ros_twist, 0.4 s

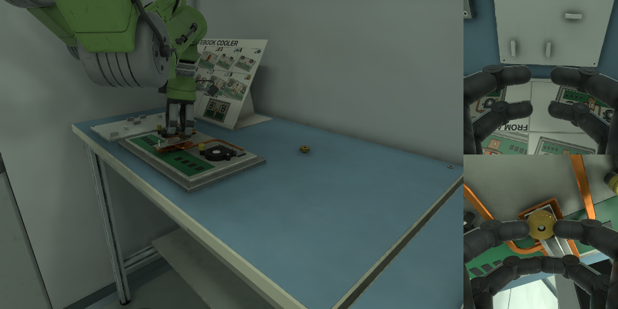R 288 42 40, -17 3 -99, -40 -92 4, 18, tips 19 -16 130, 18 18 131, -18 5 129, -18 -5 129. L 463 318 105, 0 0 -100, -2 100 0, 15, tips 18 15 130, 18 -16 131, -18 -15 130, -18 15 130. Base. Camera -62 -585 283, 59 70 -39, 76 -65 -1

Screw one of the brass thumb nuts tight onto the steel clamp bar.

right_twist: {linear: {x: 0.032, y: 0.023, z: -0.004}, angular: {x: -0.22, y: 0.01, z: -2.22}}
right_gripper: {position: 0.003}
right_thumb: {thumb_x: 0.000, thumb_y: 0.000, thumb_z: 0.000}
right_index: {index_x: 0.000, index_y: 0.000, index_z: 0.000}
right_middle: {middle_x: 0.000, middle_y: 0.000, middle_z: 0.000}
right_ring: {ring_x: 0.000, ring_y: 0.000, ring_z: 0.000}
left_twist: {linear: {x: 0.000, y: 0.000, z: 0.000}, angular: {x: 0.00, y: 0.00, z: 0.00}}
left_gripper: {position: 0.015}
left_thumb: {thumb_x: 0.000, thumb_y: 0.000, thumb_z: 0.000}
left_index: {index_x: 0.000, index_y: 0.000, index_z: 0.000}
left_middle: {middle_x: 0.000, middle_y: 0.000, middle_z: 0.000}
left_ring: {ring_x: 0.000, ring_y: 0.000, ring_z: 0.000}
cmd_vel: {linear: {x: 0.000, y: 0.000}, angular: {z: 0.000}}
